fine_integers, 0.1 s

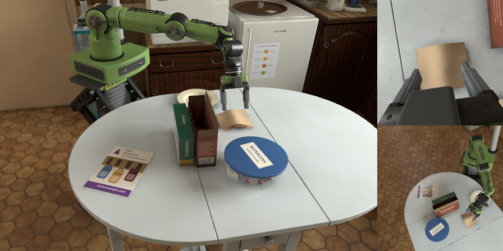R 622 97 65, 31 -30 -90, -69 -72 0, 80. Camera 1062 -866 690, -47 68 -57, 82 57 0
62176,9661,6501,26965,-10871,6125,7991

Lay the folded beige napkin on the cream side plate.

62164,9653,5905,26996,-10910,6194,8491
